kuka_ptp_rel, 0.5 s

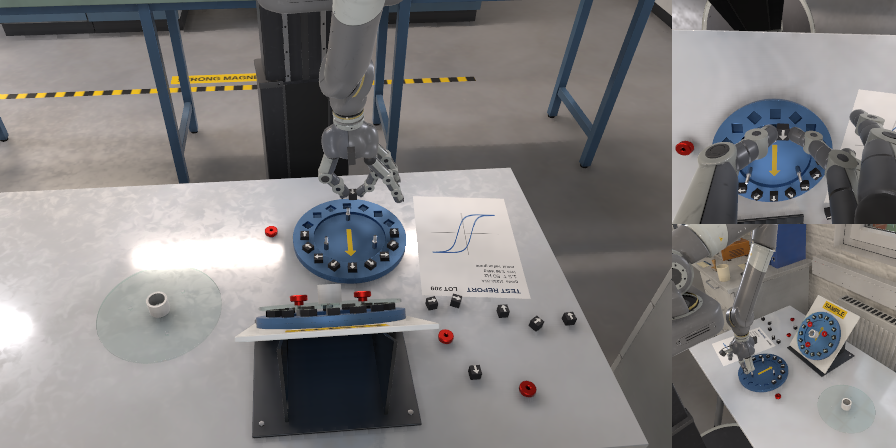R joints -1 68 4 142 6 -33 -67, 262 48 817, -3 8 -100, 17 98 7, 13, tips 0 -20 175, 30 94 176, 0 16 178, -30 95 177. Torso joints 961. Base. Camera 1176 -184 1600, -71 15 -69, 20 98 1

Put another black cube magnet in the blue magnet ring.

PTP_REL {A1 0.17, A2 5.89, A3 -0.87, A4 -2.42, A5 -0.01, A6 -4.10, A7 0.63}
GRIP(0.0)
